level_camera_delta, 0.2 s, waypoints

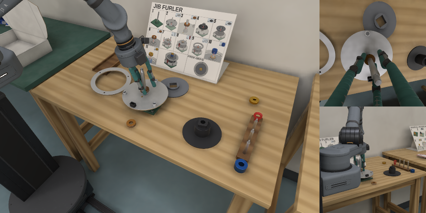R -88 549 679, 24 97 4, 96 -24 16, 44. Base. Camera 631, -4 70 71, 100 6 0

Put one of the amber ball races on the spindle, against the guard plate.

R500506500500500500498
